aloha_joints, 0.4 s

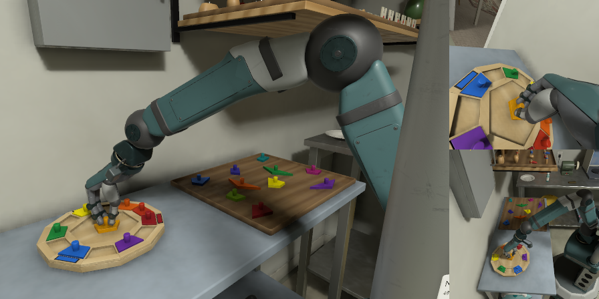R joints -54 20 97 26 0, 397 490 40, -1 -2 -100, 59 81 -2, 6, tips 15 36 124, 24 58 125, 7 57 125. Torso joints 395. Base. Camera -216 356 367, 94 -20 -28, -20 -98 1
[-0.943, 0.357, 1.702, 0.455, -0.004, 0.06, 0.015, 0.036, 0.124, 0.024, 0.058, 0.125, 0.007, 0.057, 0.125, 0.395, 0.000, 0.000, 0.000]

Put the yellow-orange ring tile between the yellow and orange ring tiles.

[-0.942, 0.350, 1.688, 0.476, -0.001, 0.00, 0.015, 0.041, 0.123, 0.023, 0.057, 0.125, 0.007, 0.054, 0.125, 0.395, 0.000, 0.000, 0.000]
